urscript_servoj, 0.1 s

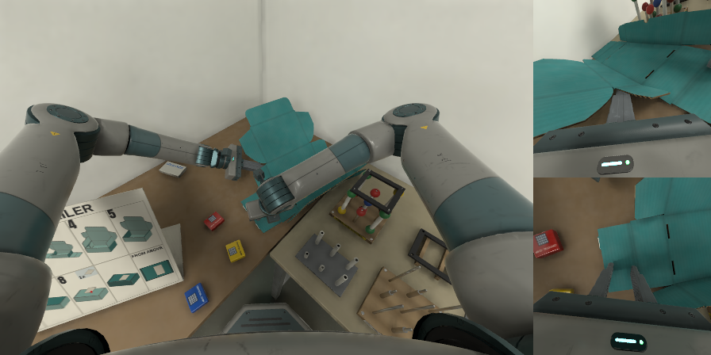R joints 83 18 -112 128 -131 79 -77, 468 -9 19, 33 9 -94, 27 -96 0, 41. L joints 87 26 -130 83 -150 -24 -152, 667 -20 38, 13 -88 -46, -95 1 -30, 0. Torso joints 756. Base. Head -2 50. Camera 133 -3 627, 64 -2 -77, -4 -100 0
servoj([1.4493, 0.3063, -1.9528, 2.2301, -2.2792, 1.3873, -1.3459]) # right
rq_move(174) # right
servoj([1.5207, 0.4498, -2.2687, 1.4536, -2.6112, -0.4203, -2.6451]) # left
rq_move(255) # left
set_torso([0.756])
set_base([0.000, 0.000, 0.0000])
set_head([-0.0355, 0.8718])

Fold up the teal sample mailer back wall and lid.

servoj([1.4345, 0.3005, -1.9654, 2.2158, -2.3054, 1.3805, -1.3518]) # right
servoj([1.5317, 0.4479, -2.2797, 1.4561, -2.6073, -0.4154, -2.6297]) # left
